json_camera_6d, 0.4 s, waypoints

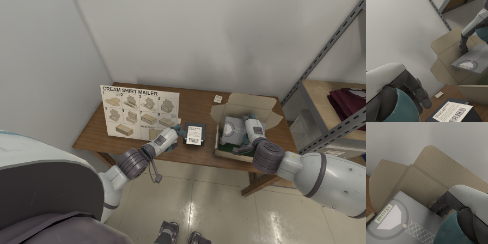R 309 51 726, 9 21 97, 20 -96 19, 119, tips 21 -18 150, 30 133 152, 6 132 154. L -24 85 693, 35 12 93, -50 86 8, 37, tips 21 -29 153, 30 -87 154, 6 -87 155. Base. Camera 756, 0 -59 -80
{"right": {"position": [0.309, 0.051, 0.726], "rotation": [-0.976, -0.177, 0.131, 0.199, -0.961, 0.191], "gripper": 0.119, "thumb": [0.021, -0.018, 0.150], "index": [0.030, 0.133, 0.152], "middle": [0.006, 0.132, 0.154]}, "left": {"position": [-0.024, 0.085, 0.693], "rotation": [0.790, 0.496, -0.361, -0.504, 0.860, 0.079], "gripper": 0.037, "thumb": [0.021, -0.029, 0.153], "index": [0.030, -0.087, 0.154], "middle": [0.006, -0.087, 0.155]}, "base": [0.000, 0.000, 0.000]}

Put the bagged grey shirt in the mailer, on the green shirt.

{"right": {"position": [0.309, 0.071, 0.758], "rotation": [-0.976, -0.175, 0.129, 0.196, -0.966, 0.168], "gripper": 0.115, "thumb": [0.019, 0.005, 0.153], "index": [0.029, 0.104, 0.157], "middle": [0.006, 0.114, 0.156]}, "left": {"position": [-0.024, 0.085, 0.693], "rotation": [0.790, 0.496, -0.360, -0.504, 0.860, 0.079], "gripper": 0.037, "thumb": [0.021, -0.029, 0.153], "index": [0.029, -0.087, 0.154], "middle": [0.006, -0.087, 0.155]}, "base": [0.000, 0.000, 0.000]}
